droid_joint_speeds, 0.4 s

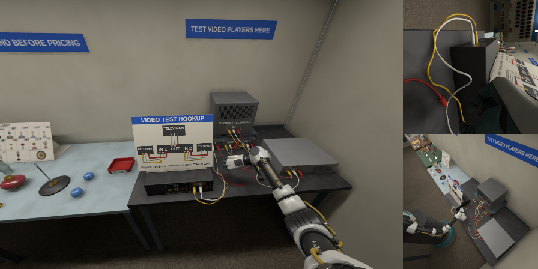R joints 22 40 80 84 -69 -116, 560 -388 82, 71 1 -71, -1 100 1, 8, tips 15 30 125, 15 64 126, 7 43 74, -10 40 66, -21 39 60. Torso joints 367. Base. Head -21 32. Camera 87 -38 688, 77 -31 -56, -37 -93 1

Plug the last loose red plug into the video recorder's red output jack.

[0.13, -0.11, -0.29, 0.03, -0.15, -0.36, 0.92, 0.000, 0.000, 0.000, 0.000, 0.000, 0.000, 0.000, 0.000, 0.000, 0.000, 0.000, 0.000, 0.000, 0.000, 0.000, 0.000, 0.000, 0.000, 0.000, 0.00, 0.00]
